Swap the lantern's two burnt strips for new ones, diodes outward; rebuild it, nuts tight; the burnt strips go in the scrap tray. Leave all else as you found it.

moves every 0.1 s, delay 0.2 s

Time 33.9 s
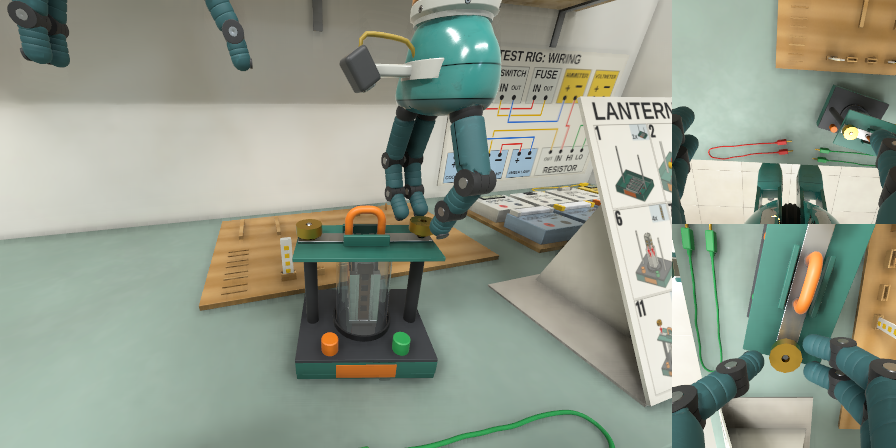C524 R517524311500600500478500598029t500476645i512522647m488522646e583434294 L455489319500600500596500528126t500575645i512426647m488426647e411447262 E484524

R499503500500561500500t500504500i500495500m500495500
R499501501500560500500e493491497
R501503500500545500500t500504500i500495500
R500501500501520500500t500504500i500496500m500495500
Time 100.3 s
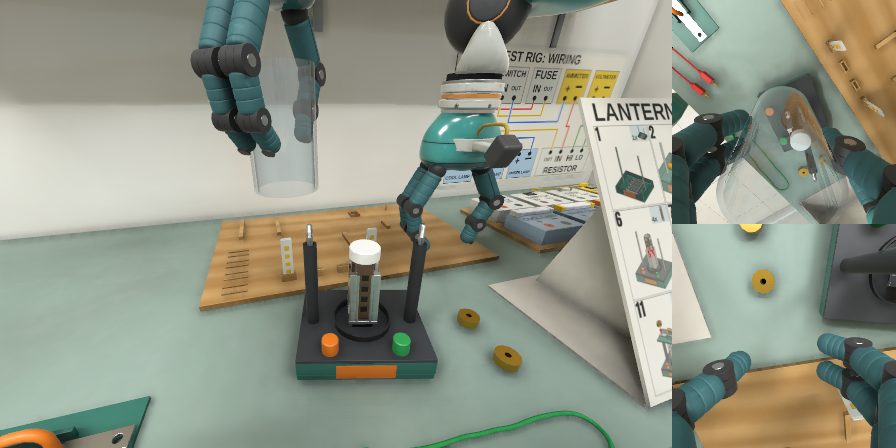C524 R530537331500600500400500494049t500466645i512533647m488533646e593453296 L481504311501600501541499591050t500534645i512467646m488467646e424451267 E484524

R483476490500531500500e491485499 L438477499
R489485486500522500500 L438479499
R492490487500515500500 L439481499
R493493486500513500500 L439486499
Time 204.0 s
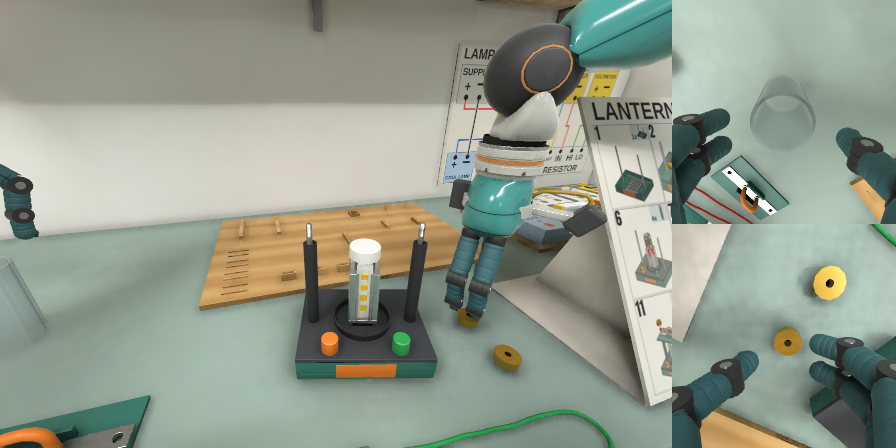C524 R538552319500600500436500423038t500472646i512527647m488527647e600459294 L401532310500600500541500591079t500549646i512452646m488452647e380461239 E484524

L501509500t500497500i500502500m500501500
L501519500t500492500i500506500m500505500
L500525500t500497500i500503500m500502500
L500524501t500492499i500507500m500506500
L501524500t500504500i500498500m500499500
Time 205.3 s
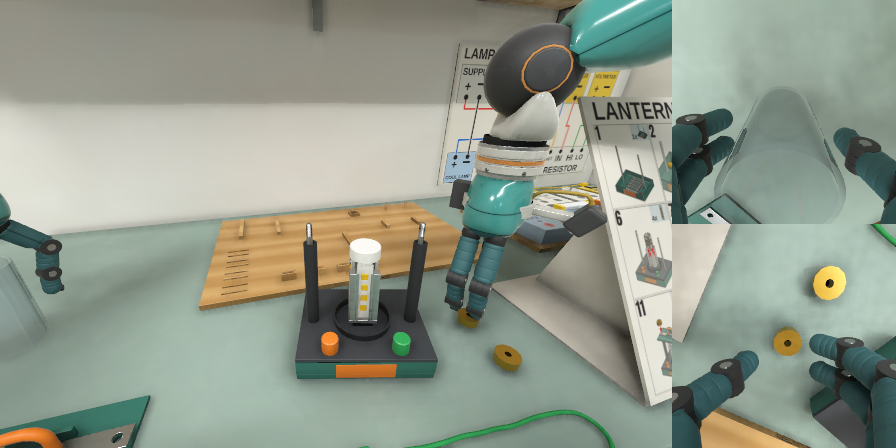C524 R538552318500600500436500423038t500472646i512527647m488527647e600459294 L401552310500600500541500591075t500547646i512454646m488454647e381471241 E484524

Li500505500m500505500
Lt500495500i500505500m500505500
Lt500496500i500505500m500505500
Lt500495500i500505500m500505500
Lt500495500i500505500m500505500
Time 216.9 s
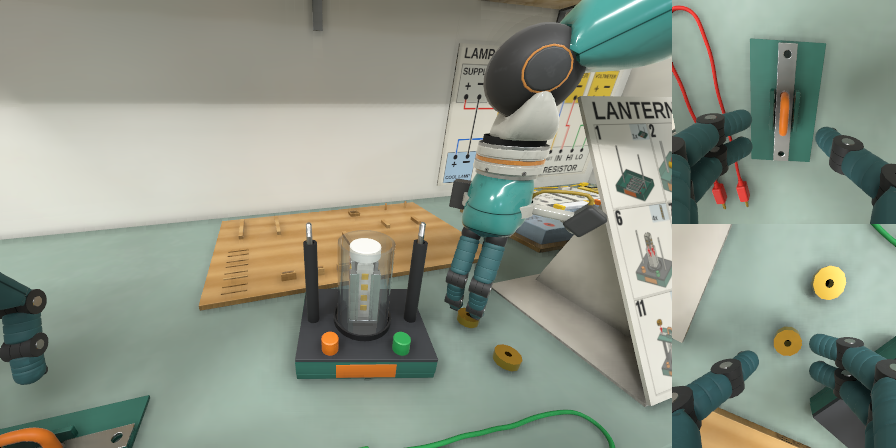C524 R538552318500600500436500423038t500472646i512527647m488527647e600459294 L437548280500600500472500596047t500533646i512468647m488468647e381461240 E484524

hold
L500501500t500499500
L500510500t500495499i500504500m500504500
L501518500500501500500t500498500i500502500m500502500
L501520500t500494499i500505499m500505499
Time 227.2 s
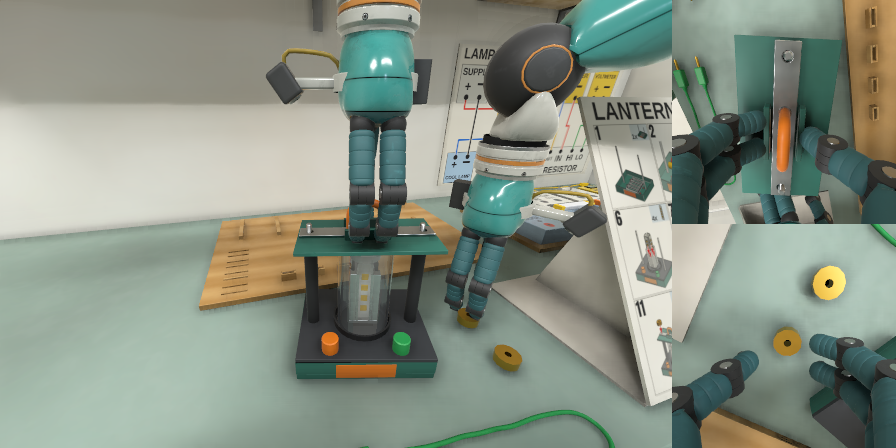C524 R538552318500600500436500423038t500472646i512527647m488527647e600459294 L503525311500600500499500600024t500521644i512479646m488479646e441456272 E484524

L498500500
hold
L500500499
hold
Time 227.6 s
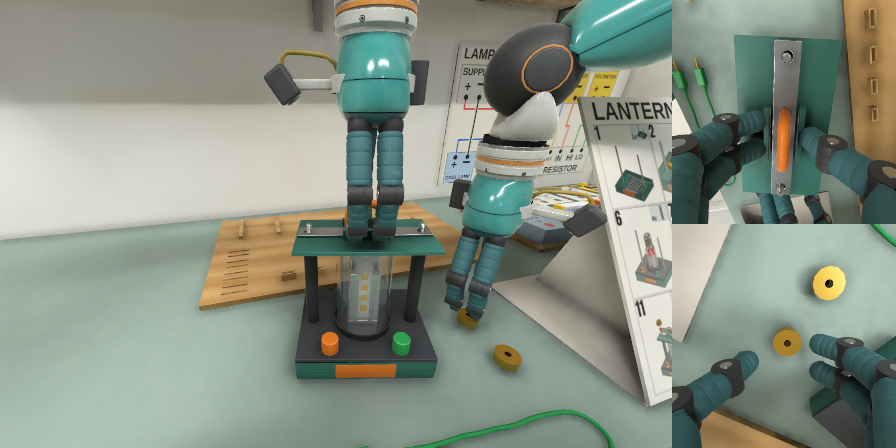C524 R538552318500600500436500423038t500472646i512527647m488527647e600459294 L503525312500600500500500600024t500521644i512479646m488479646e440457272 E484524

L501499499
hold
L501499500
hold
L500500501
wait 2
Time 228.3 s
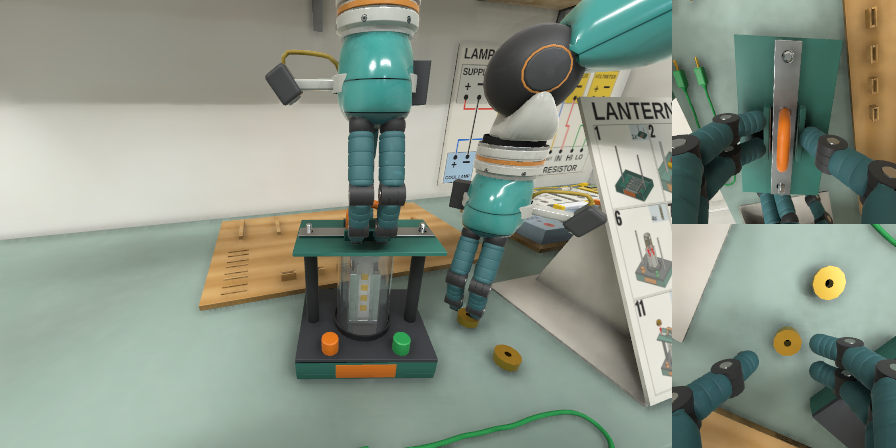C524 R538552318500600500436500423038t500472646i512527647m488527647e600459294 L503525311500600500500500600024t500521644i512479646m488479646e441457272 E484524

L500501500i500517494m500517494
L500502500
L500503500
L500503500
L500502500
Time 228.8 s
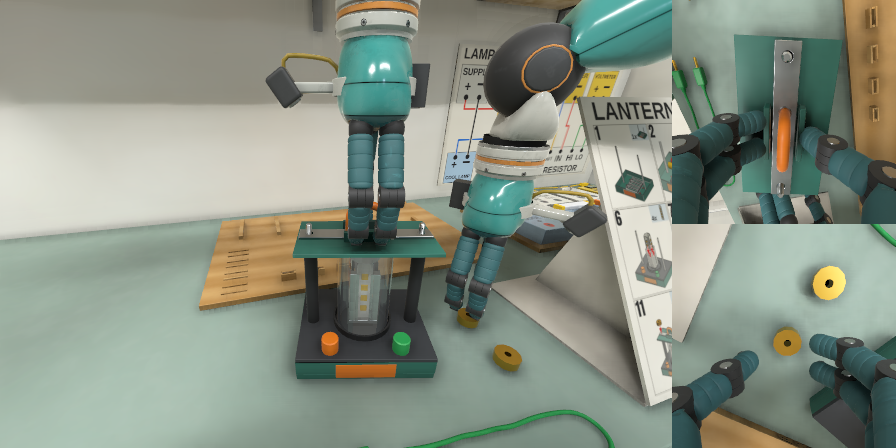C524 R538552318500600500436500423038t500472646i512527647m488527647e600459294 L503526312500600500499500600024t500521644i512479646m488479646e441457272 E484524

L500501500
hold
hold
R500509499t500503500i500498500m500498500 L500501500t500490496i500509497m500509497
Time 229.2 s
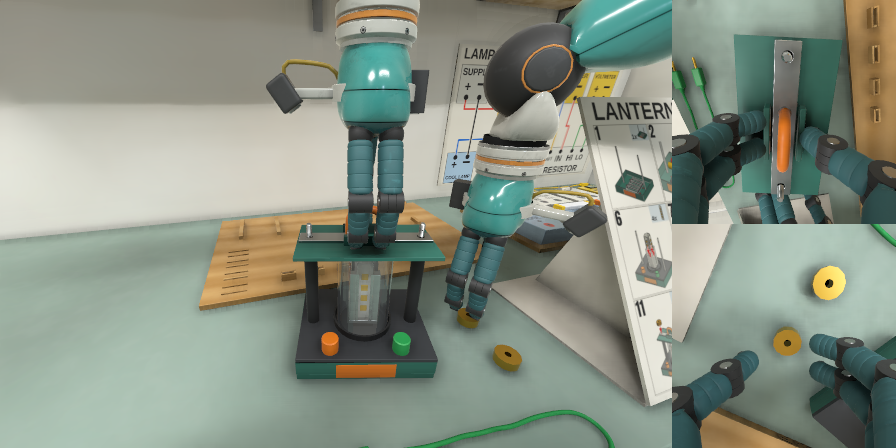C524 R538552318500600500436500423038t500472646i512527647m488527647e600459294 L503527312500600500499500600024t500521644i512479646m488479646e441458272 E484524

R500517498t500507498i500495499m500495499 L500499500t500499500i500501500m500501500
R501519498t500503499i500497499m500498499 L500490500t500501500i500498500m500498500
R501516499t500507498i500494499m500494499 L500480500t500502500i500497500m500497500
R500509500t500500501i500500501m500500501 L500476500t500503500i500496500m500496500
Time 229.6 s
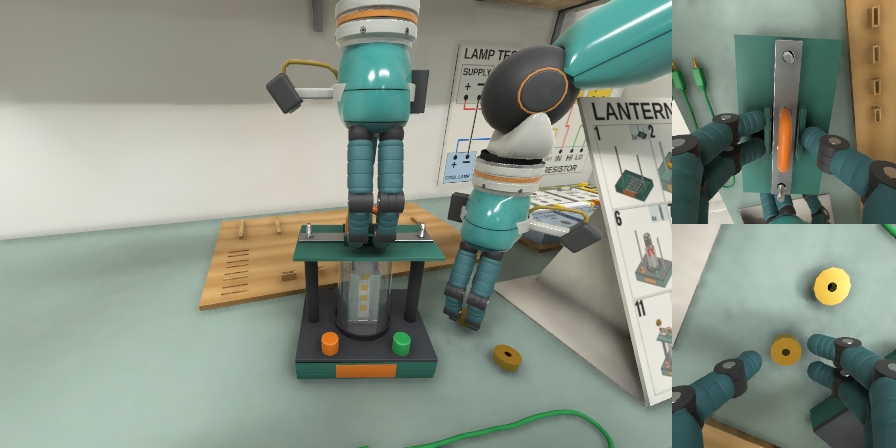C524 R538557318500600500436500423031t500476645i512524646m488524646e599461294 L503527311500600500500500600026t500522645i512479646m488479646e441458272 E484524

Rt500504500i500497500m500497500 L499480500t500508500i500493500m500493500
Rt500499500i500500501m500500501 L499488500t500508500i500493500m500493500
Rt500498501i500501501
L500500500
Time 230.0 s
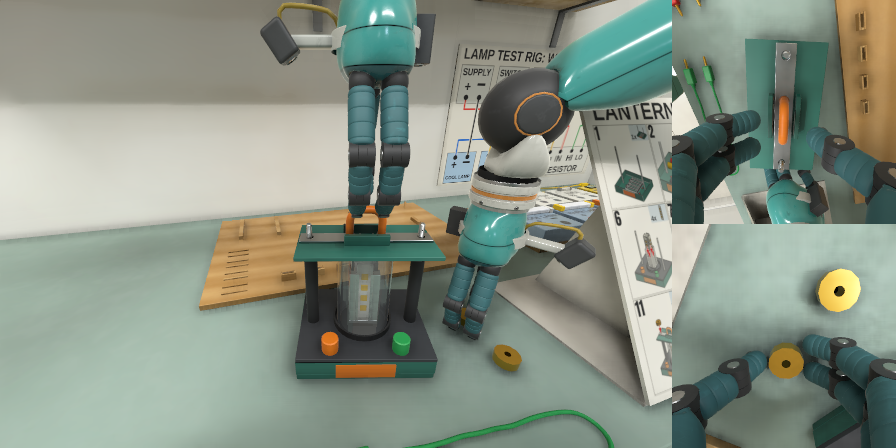C524 R538560318500600500436500423025t500479645i512522646m488522646e599463295 L503518312500600500500500600037t500527645i512473646m488473646e440453271 E484524

Rt500502501i500497500m500497500 Lt500501501i500499501
R500501500t500505500i500495500m500495500 Lm500499501
hold
Rt500505500i500495500m500495500
Rt500503499i500498499m500498499
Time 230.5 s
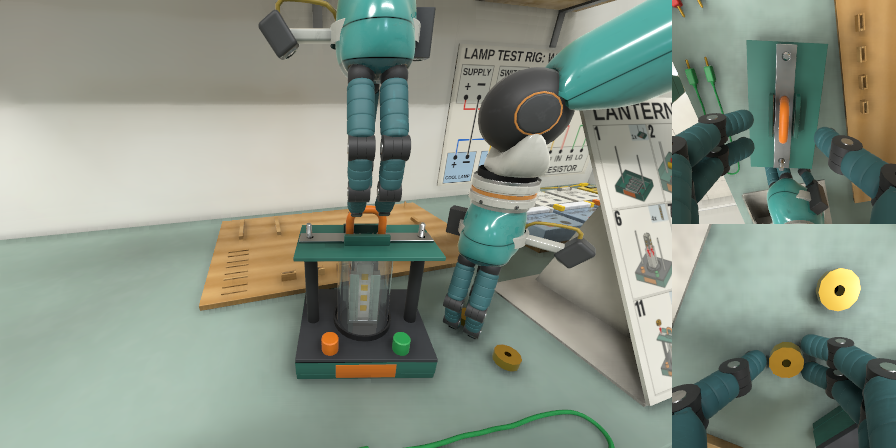C524 R538560318500600500436500423024t500479646i512520647m488520647e599463295 L503517312500600500500500600045t500532646i512469647m488470646e440452271 E484524

Rt500508497i500495498m500495498
R500501500t500512495i500492497m500491497
R500497500t500512495m500491497
R500492500t500512496i500492497m500490497
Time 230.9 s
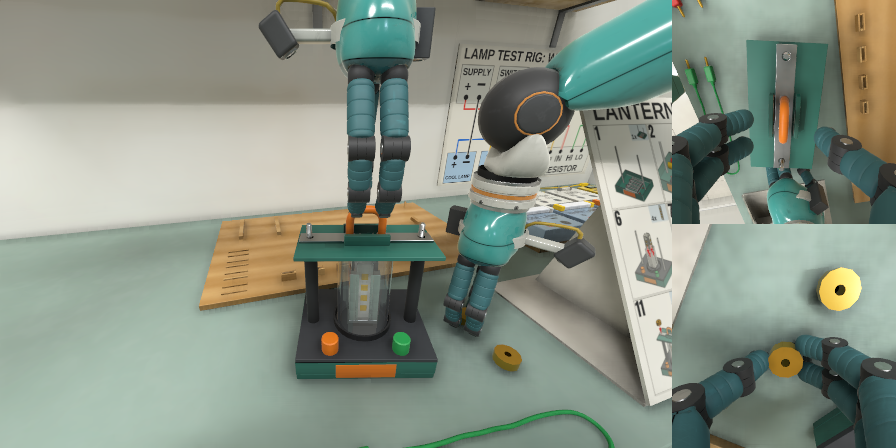C524 R538560318500600500436500423018t500481645i512516646m488517646e599463295 L503517312500600500500500600045t500532646i512469647m488469647e440452271 E484524

R500487500i500492497e500490499
R500486500 Le501497499
R499491500 L500500500
hold
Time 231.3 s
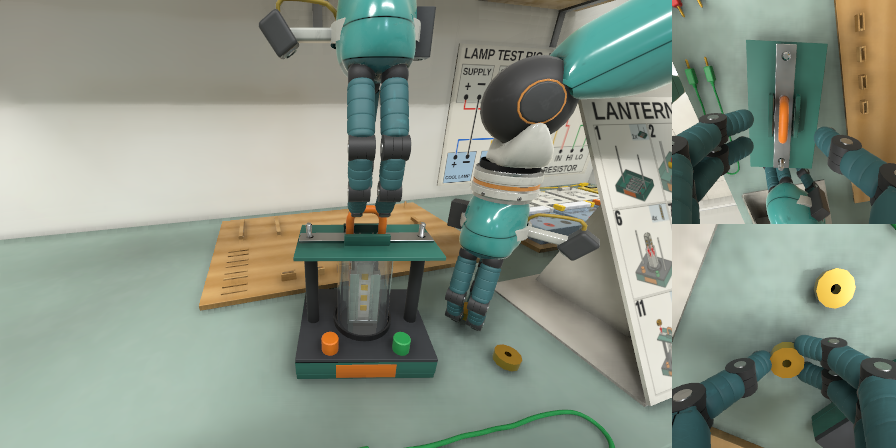C524 R538556318500600500436500423016t500483645i512516646m488517646e599460294 L503517311500600500500500600045t500532646i512469647m488469647e440452271 E484524

R500501499
hold
R500497500 L498499500500500499500t500504500i500496500m500497500
R500487500 L487500500500500494500t500512500i500488500m500489500
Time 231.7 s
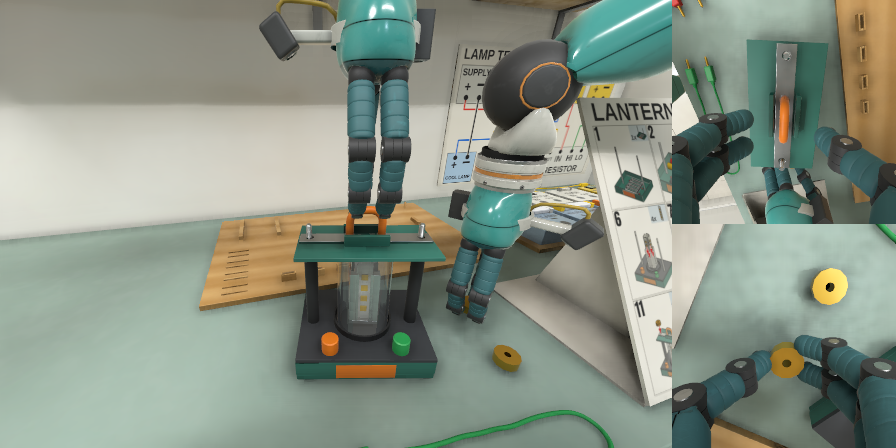C524 R538555318500600500436500423016t500483645i512516646m488517646e599460294 L503518311500600500500500600045t500532646i512469647m488469647e441452271 E484524

R500476500 L473501499500500489500t500520500i500480500m500480500
R499469500 L462503500500500484500t500525500i500475500m500475500
R499468500 L459506500500500481500t500526499i500473499m500473499
R499467500 L460516500500500478500t500522500i500479500m500479500
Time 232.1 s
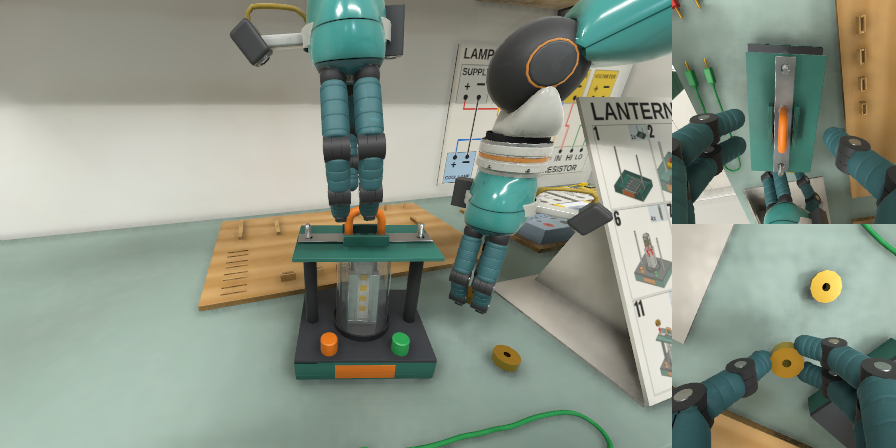C524 R538550318499600500436500423016t500483645i512516646m488517646e600457293 L498518311508600500499500600065t500542646i512459647m488460647e431453270 E484524

R499468500500499500500 L464526499500500476500i500483499m500483499
R498468500500498499500 L471538500499500474500t500508500
R496467499499497499500 L478546501499500474500t500505499
R494468499499495500500 L486549500500500476500
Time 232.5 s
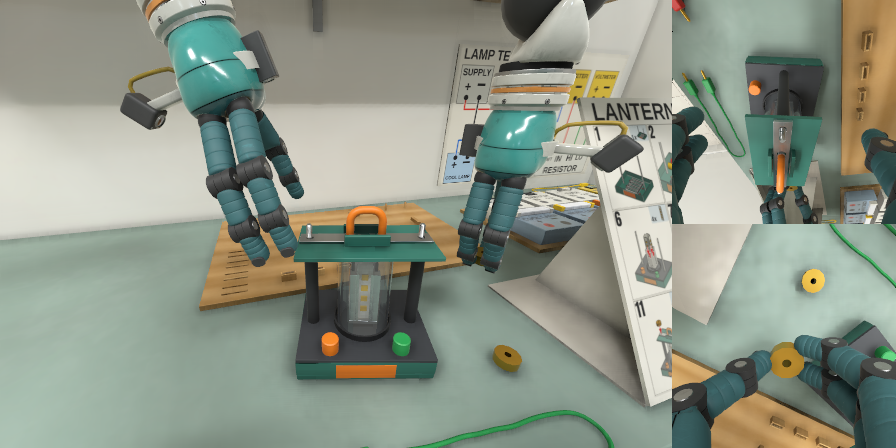C524 R538536318500600500436500423016t500483645i512516646m488517646e603451290 L482524311539592501499499600123t500570646i512430647m488431647e403465261 E484524

R493468500500494500500e497485497 L493546500501499480500
R491469499500493500500e494485499 L504535500500500487500
R487469498500491500500e491487501 L511523500
R480468498500486500500 L509511500500500499500
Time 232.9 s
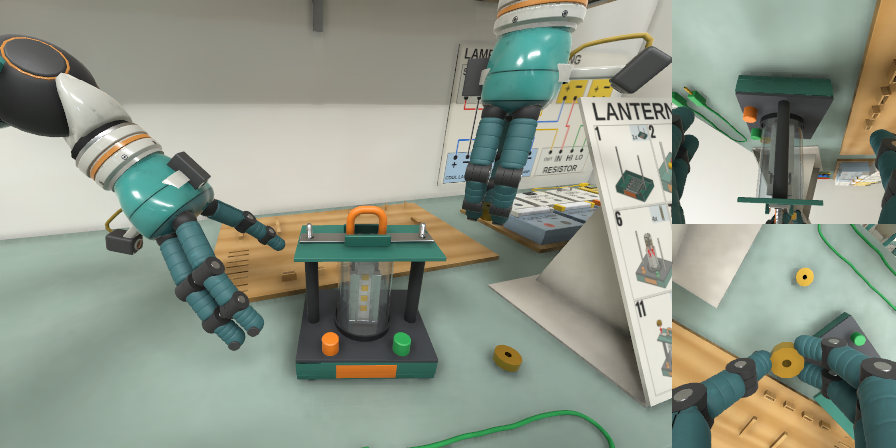C524 R536522317500600500442500419016t500483645i512516646m488517646e603446288 L476543311569573501499500600126t500575645i512426646m488426646e393490250 E484524

R472467497500479500500 L503503500
R459475494499469500500
R447482493500461500500e456494519 L500501500
R441492493500457500500e449497520
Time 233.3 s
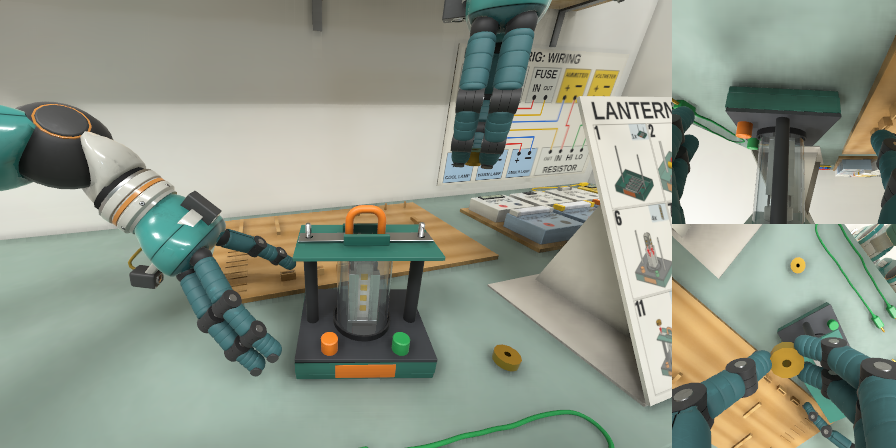C524 R527508316500600500460500408016t500483645i512516646m488517646e597440290 L479549311572569500499500600126t500575645i512426646m488426646e395495250 E484524

R441501492500457500500e448503518
R445510492500459500500e450509515
R453516493500464500500
R467524496500476501500
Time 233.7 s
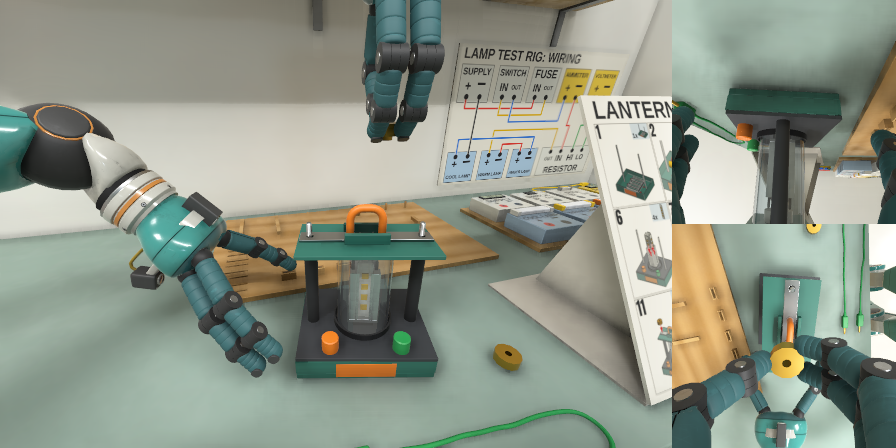C524 R503503313500600500520499402016t500483645i512516646m488517646e576439298 L479549311572569500499500600126t500575645i512426646m488426646e395495250 E484524

R481530499500486501500
R493530500501494501500
R498525499
R500515499
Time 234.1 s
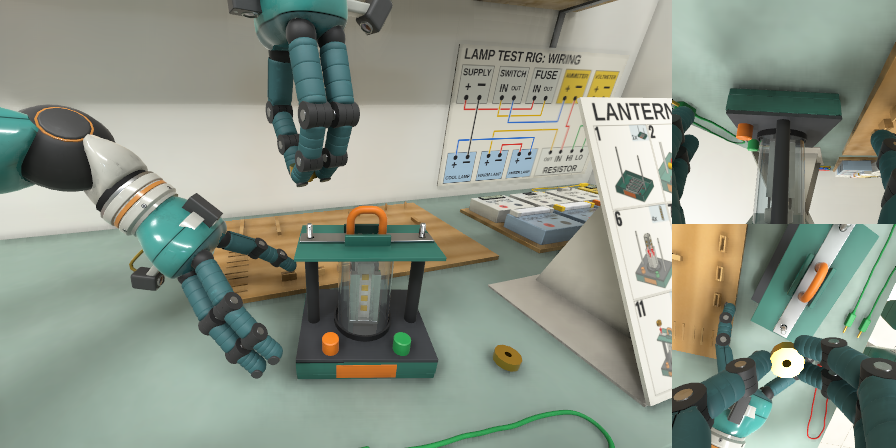C524 R488513311501600499556499417016t500483645i512516646m488517646e562446302 L479550311572569500499500600126t500575645i512426646m488426646e395496250 E484524

R500505500500500500500
hold
hold
L506506500
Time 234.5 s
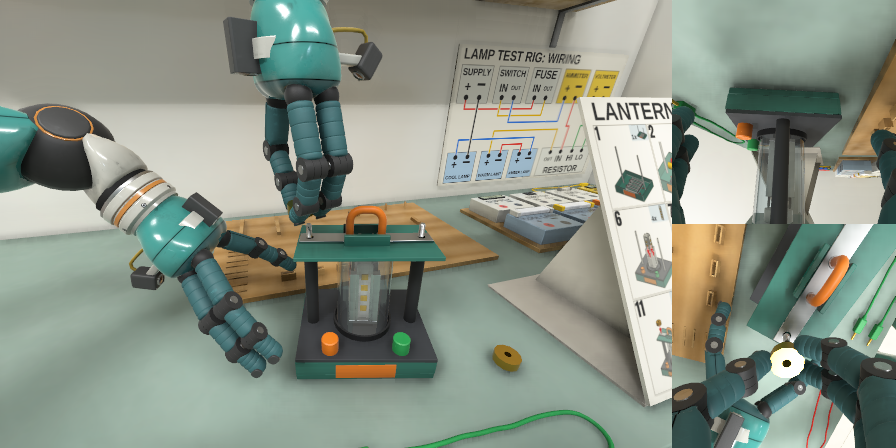C524 R487520311500600500557500418016t500483645i512516646m488517646e561450303 L479549311572569500499500600126t500575645i512426646m488426646e395496250 E484524

L513512500
L517516500
L516516500501499500500
L515514499
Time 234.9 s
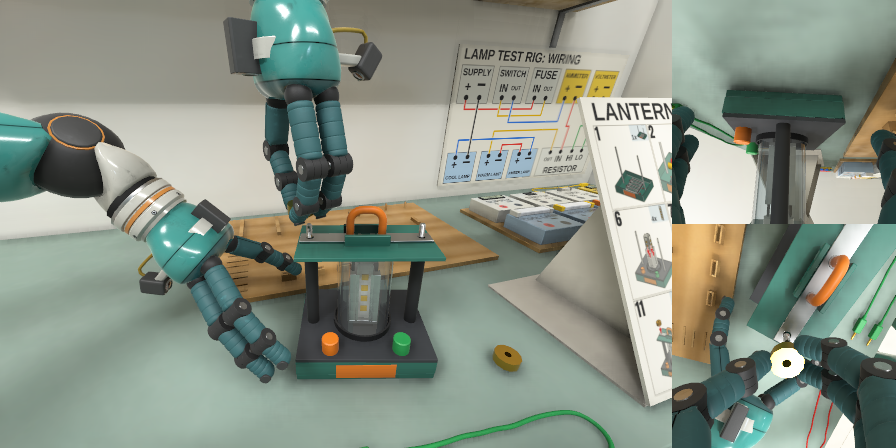C524 R487520311500600500557500418016t500483645i512516646m488517646e561450303 L482552311572569500499500600126t500575645i512426646m488426646e397497251 E484524

L512511500
L507507500
hold
hold
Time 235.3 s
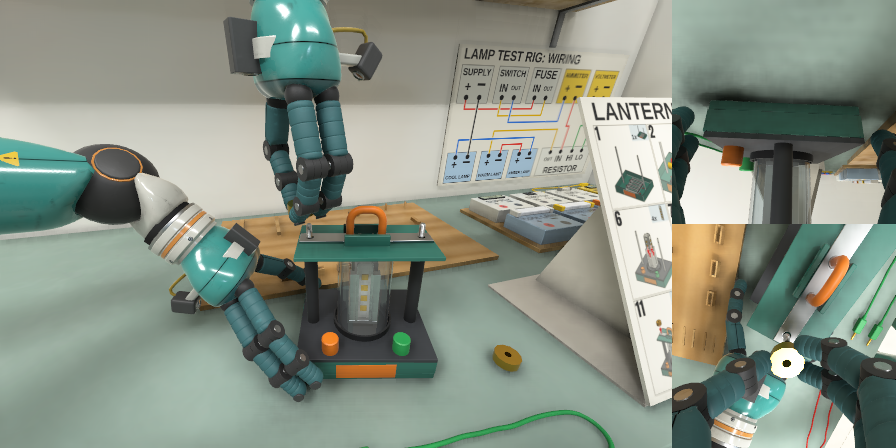C524 R487520311500600500557500418016t500483645i512516646m488517646e561450303 L488558311572569501499500600126t500575645i512426646m488426646e401501253 E484524

Lt500495500i500505500m500505500
Lt500494500
Lt500494500i500505500m500505500
Lt500495500i500504500m500504500
Li500505500m500505500
Lt500497500i500504500m500504500
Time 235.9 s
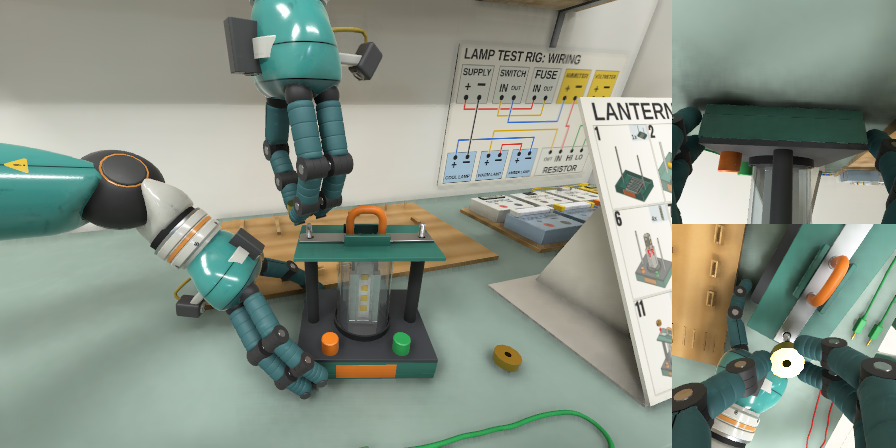C524 R487520311500600500557500418016t500483645i512516646m488517646e561450303 L489559311572569501499499600120t500569645i512432647m488432647e402501253 E484524

Lt500497500i500504500m500504500
Lt500497500i500504500m500504500
Lt500497500i500504500m500504500
Lt500497500i500499500m500499500
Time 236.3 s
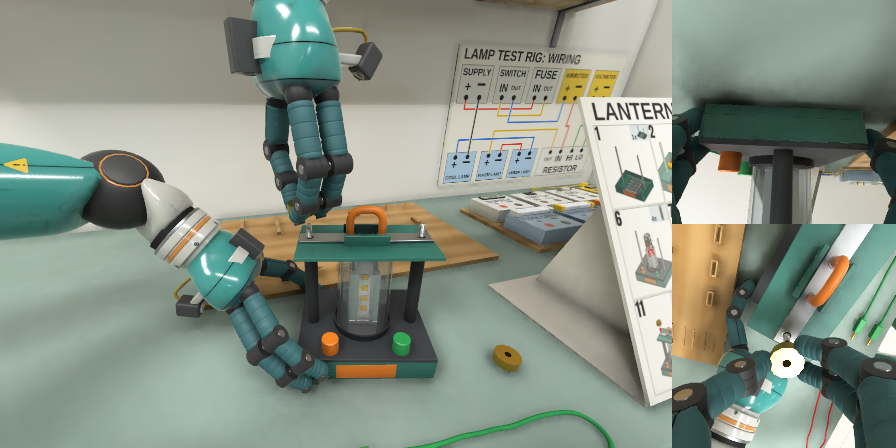C524 R487520311500600500557500418016t500483645i512516646m488517646e561450303 L488559311572569501499499600110t500565645i512437647m488437647e402501253 E484524

Lt500495502i500504501m500504501
Lt500481503i500516502m500516502
Lt500467501i500529502m500529502
Rt500509497i500492498m500493498 Lt500463499i500532501m500532501
Lt500462498i500532500m500532500
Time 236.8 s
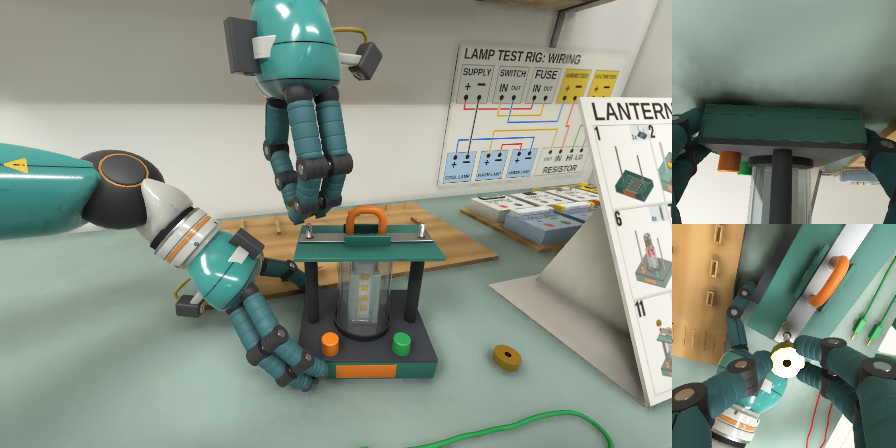C524 R487520311500600500557500418009t500487644i512513645m488514645e561450303 L488559311572569501499499600106t500561646i512438647m488439647e402501253 E484524

R501501500
R503503502m500492497
R505504503e504499500 Lt500463498
R504503502t500509496i500493497m500493497
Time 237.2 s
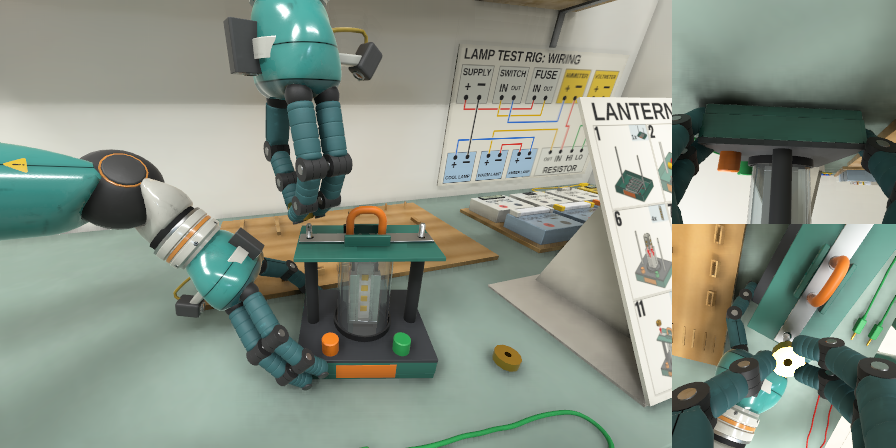C524 R488520311500600500557500418011t500486645i512514646m488514646e561450303 L488558311572569501499500600103t500560647i512440647m488440647e402501253 E484524

R502501501t500508497m500493498
Ri500493498m500494498
Rt500510495i500492497m500492497
Rt500511495m500491497
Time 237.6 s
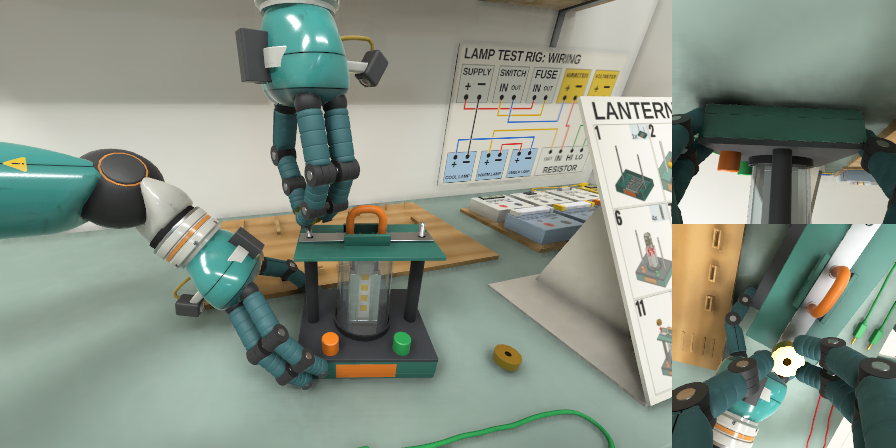C524 R489522312500600500557500418014t500484645i512515646m488515646e562450303 L488558311572569501499500600103t500560646i512440647m488440647e402501253 E484524

R500501500
R500502501i500491497
R500502501t500512495
R500502501m500490496
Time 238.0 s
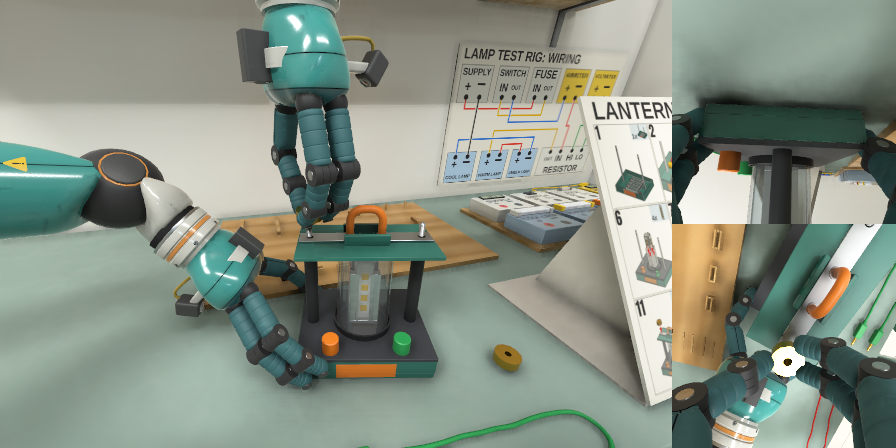C524 R489522312500600500557500418014t500484645i512515646m488516646e562450303 L488558311572569501499500600103t500560646i512440647m488440647e402501253 E484524

R500502500
R500502499
R501502500
R502502500
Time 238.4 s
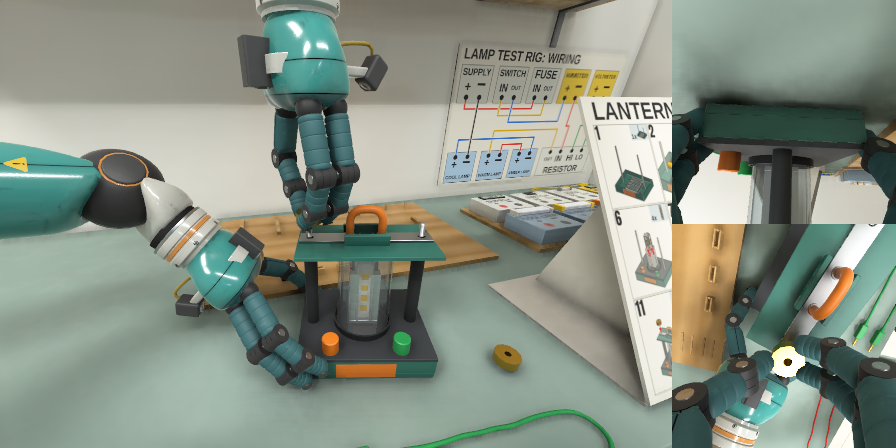C524 R489522312500600500557500418014t500484645i512515646m488516646e562451304 L488558311572569501499500600103t500560646i512440647m488440647e402501253 E484524

R501505501
R501508501
R501507501
hold
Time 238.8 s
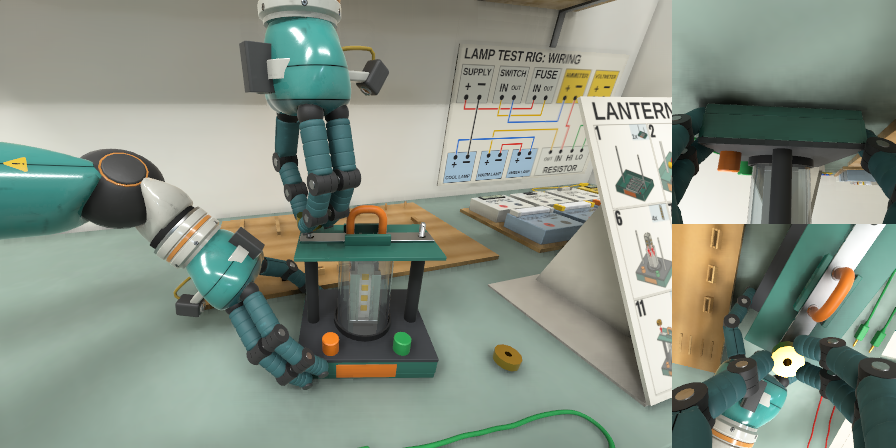C524 R489524312500600500557500418014t500484645i512515646m488516646e562451304 L489558311572569501499500600103t500560646i512440647m488440647e402501253 E484524

hold
Rt500506498i500495499m500495499
Rt500501500i500500501m500500501
Rt500499500i500502500m500502500
Rt500497500i500503500m500503500
Rt500496499i500504499m500503499
Rt500495500i500505500m500504500
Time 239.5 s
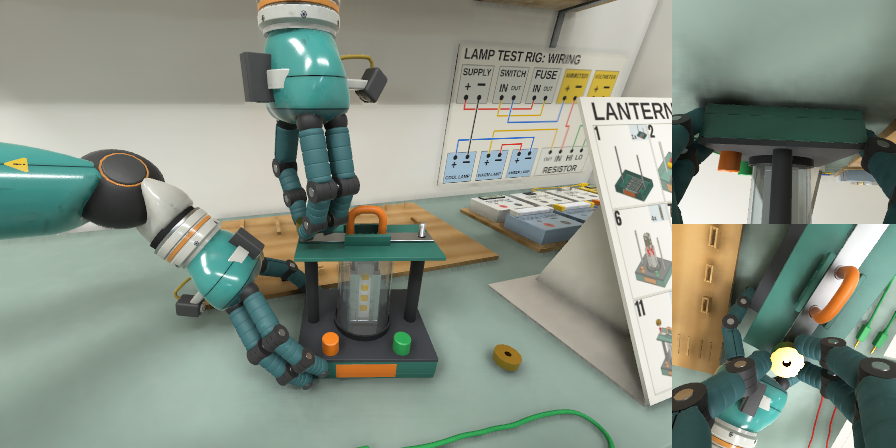C524 R489525312500600500557500418017t500483645i512516647m488517647e562452304 L488558311572569501499500600103t500560646i512440647m488440647e402501253 E484524

Ri500505500m500504500
Rm500504500
Rm500502500
R500499499
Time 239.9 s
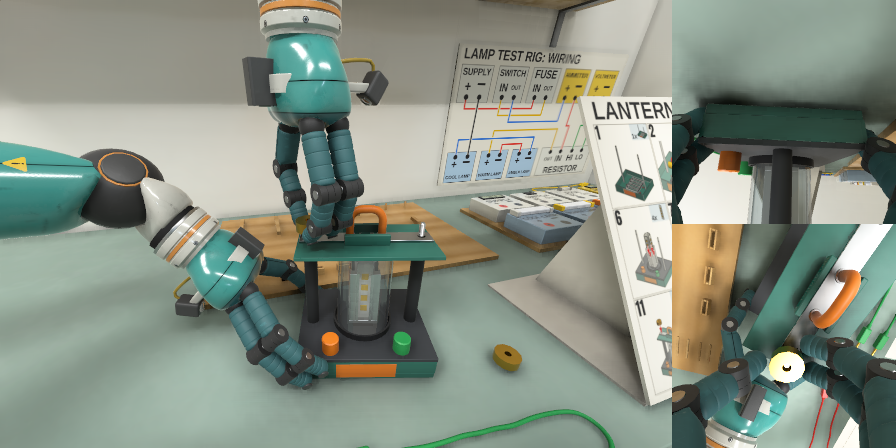C524 R489525312500600500557500418026t500478645i512521646m488521646e562452304 L488558311572569501499500600103t500560646i512440647m488440647e402501253 E484524

Rt500504500i500496500m500496500
hold
Rt500504500i500496500m500496500
Rt500504500i500496500m500496500
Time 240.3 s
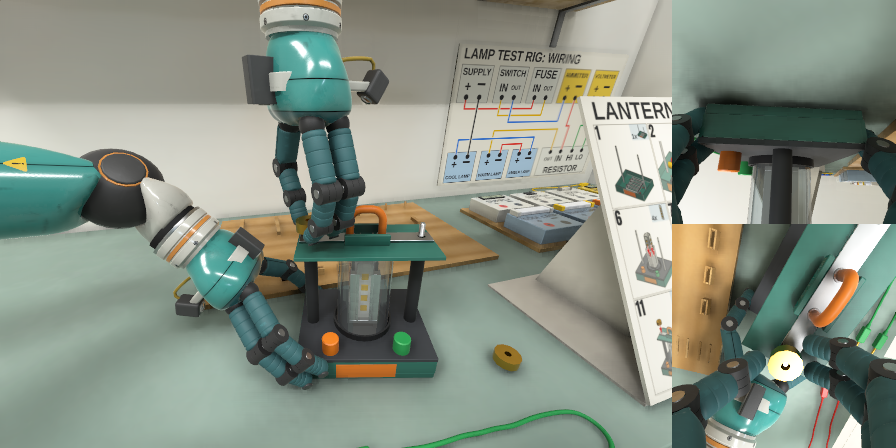C524 R490525312500600500557500418025t500479645i512521646m488522646e562452304 L488558311572569501499500600103t500560646i512440647m488440647e402501253 E484524

Rt500504500i500496500m500496500
Rt500499500m500499500
Rt500504498i500498499m500497499
Rt500509496i500495498m500494498
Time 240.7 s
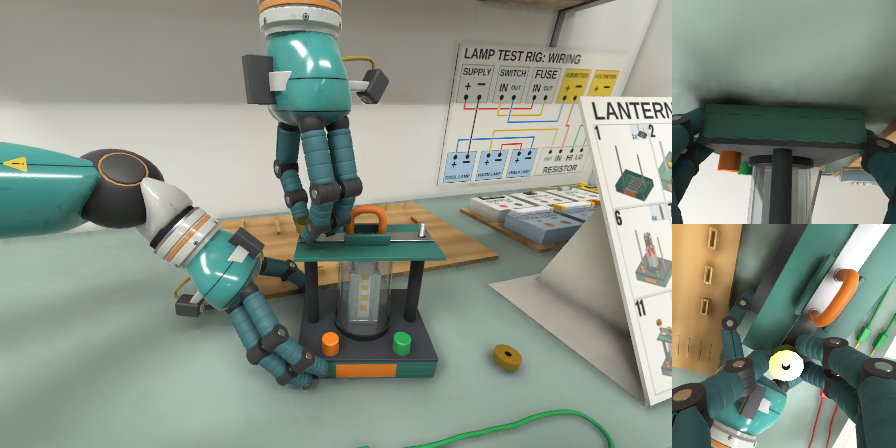C524 R489525312500600500557500418018t500482646i512516646m488519647e562452304 L488558311572569501499500600103t500560646i512440647m488440647e402501253 E484524

Rt500513495i500493497m500491497
hold
Rt500510497
R501500499500513500500t500508498i500497499m500494498
R501500499500537500500e500494499
R501500499500554500500t500509497i500496499m500493498
R501500498500559500500t500510496m500492498e499492498
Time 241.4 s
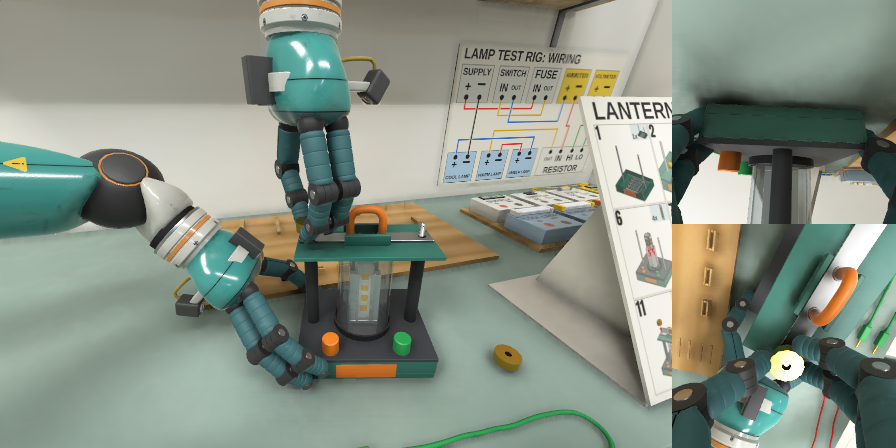C524 R489525312500600500551500414016t500483645i512514645m488518646e562452304 L488558311572569501499500600103t500560646i512440647m488440647e402501253 E484524

R501500498500560500500t500511495i500494498m500491497
R500500498500561500500t500512495e498492498
R500501497500561500500
R500500497500561500500e497491497
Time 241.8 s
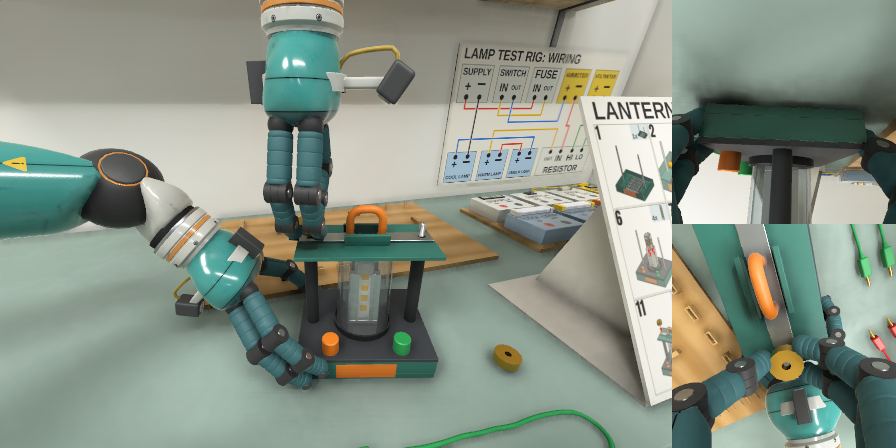C524 R490525311500600500470500404015t500483645i512514646m488518646e562449303 L488558311572569501499500600103t500560646i512440647m488440647e402501253 E484524

R499500497500560500500
R499500498500560500500e496490497
R499500498500560501500
R498500498500560501500e496490497
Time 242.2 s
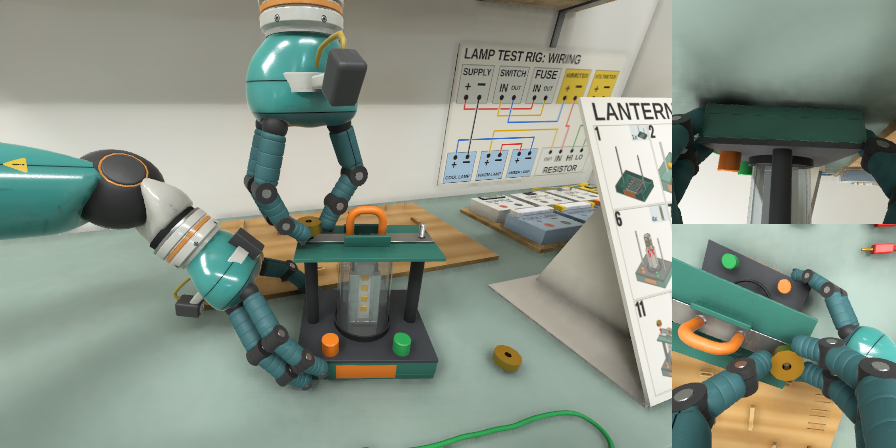C524 R490526311501600501407501464015t500483645i512514645m488518646e561446302 L488559311572569501499500600103t500560646i512440647m488440647e402501253 E484524

R498500498499560500500
R498500499500560500500e494490497
R498500499500560500500
R498500500500560500500e494489496
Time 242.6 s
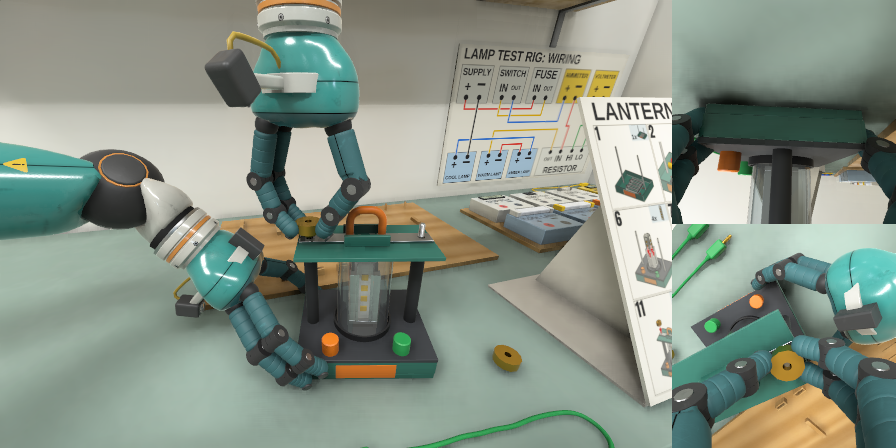C524 R489526310500600500414500551015t500484645i512514645m488518646e559442301 L488558311572569501499500600103t500560646i512440647m488440647e402501253 E484524

R498500500500560500500
R499500501500561500500e492488494
R499500501500561500500t500505498i500497499m500495498
R499500501500560500500t500499500i500499500m500499500
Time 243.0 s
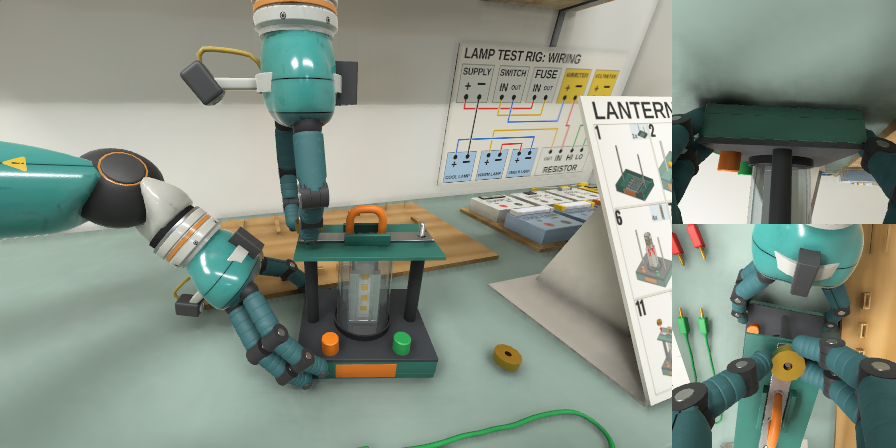C524 R489525310500600500486500599015t500484645i512514646m488518646e556437299 L488558311572569501499500600103t500560646i512440647m488440647e402501253 E484524

R501499501500534500500t500498500i500501500m500501500
R502498500500489500500t500497500i500502500m500502500e503498500
R503497499500457500500t500497500i500504500m500504500
R502498499500447500500t500497500
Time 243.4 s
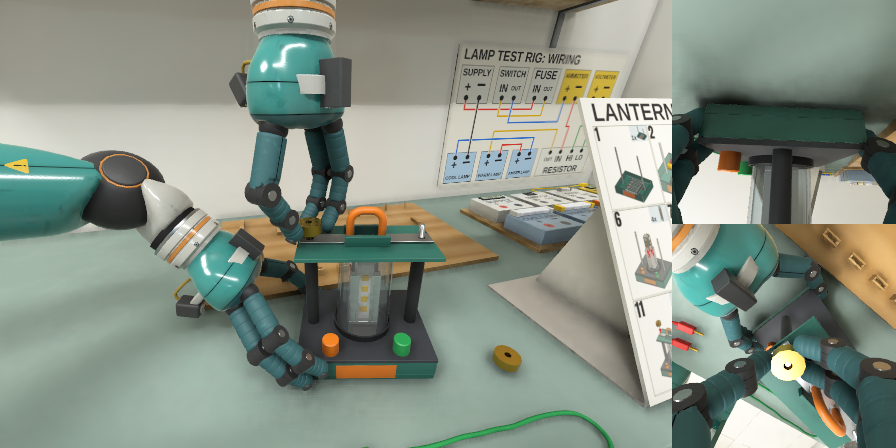C524 R489526311500600500558500582018t500482645i512515646m488519647e554434297 L489559311572569501499500600103t500560646i512440647m488440647e402501253 E484524

R501499500500445500500i500502499m500501500e507509504
R501500501500445500500
R501500501500446500500
R500500501500446500500t500499500i500502501e505509503
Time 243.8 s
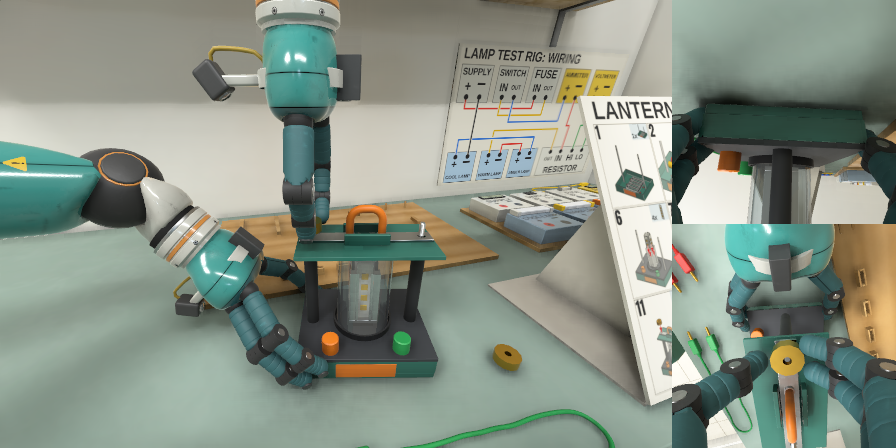C524 R489525311500600500490500599025t500479645i512520646m488523647e557436299 L488558311572569501499500600103t500560646i512440647m488440647e401501253 E484524

R500500501500445500500t500498500
R500499500500445500500i500502501
R501501500500444500500e504509503
R500500501500445500500i500501500
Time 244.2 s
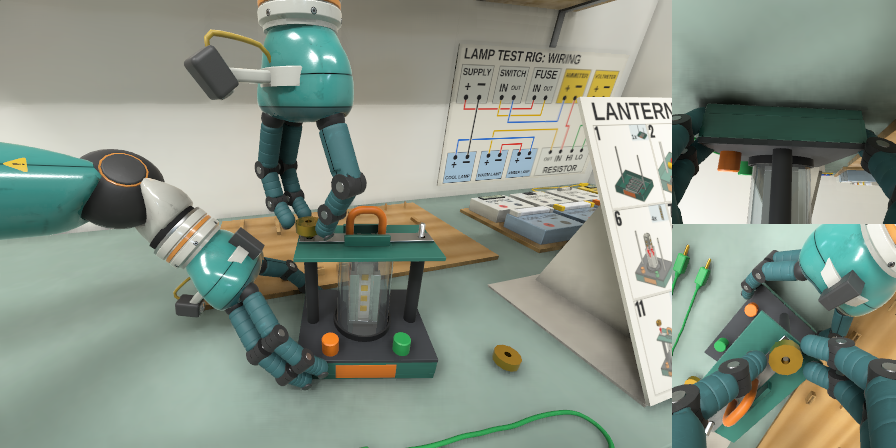C524 R489524311500600500421500561026t500478645i512521646m488522646e559441300 L488559311572569501499500600103t500560646i512440647m488440647e402501253 E484524

R500500501500445500500m500501500
R500500501500446500500e502507503
R500500501500446500500
R500500501500445500500
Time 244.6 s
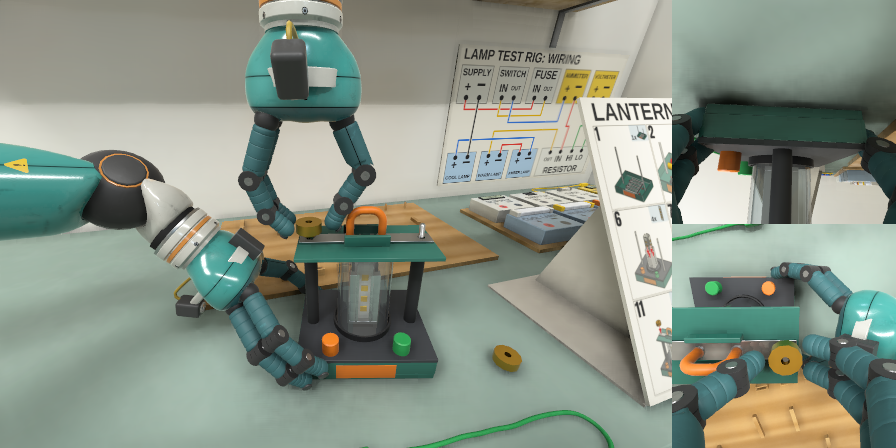C524 R490525311500600500401500484028t500477645i512522646m488522646e561445302 L488559311572569501499500600103t500560646i512440647m488440647e402501253 E484524

R500500500500445500500e501506501
R499500500500445500500
R499500500500445500500
R500502500500445499500e500507502
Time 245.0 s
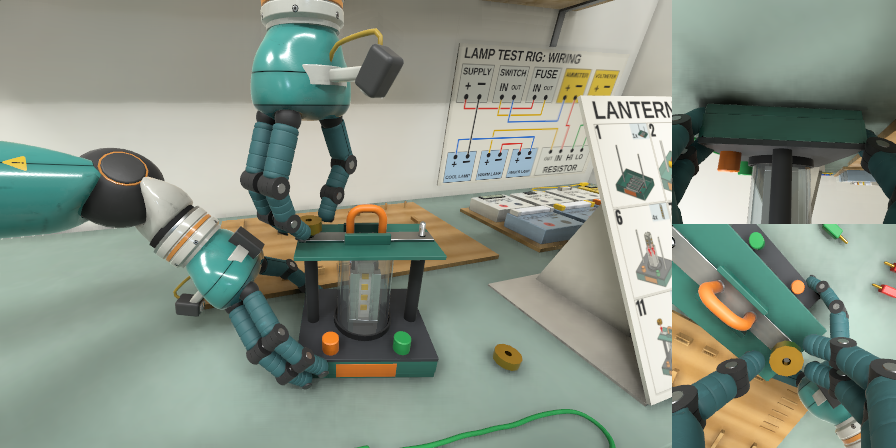C524 R490524311500600500444500417028t500477645i512522646m488523647e562448303 L488558311572569501499500600103t500560646i512440647m488440647e402501253 E484524

R500502500500445500500t500504500i500496500m500495500
R499502500500446500500e500506501
R500502500500457500500i500496500m500495500
R499501500501479500500t500504500i500496500m500495500
